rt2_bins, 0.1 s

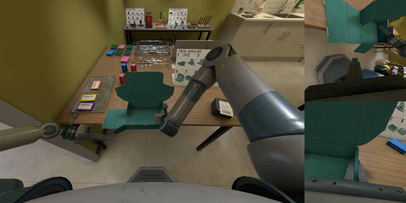R 542 -75 809, 79 0 -62, 1 -100 0, 9. L 344 254 811, 9 -74 -67, 8 -66 74, 0. Base. Head 0 50. Camera 130 2 1402, 64 0 -77, 0 -100 0

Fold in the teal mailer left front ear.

0 128 128 128 128 128 128 254 130 120 128 128 128 128 255 128 128 128 128 128
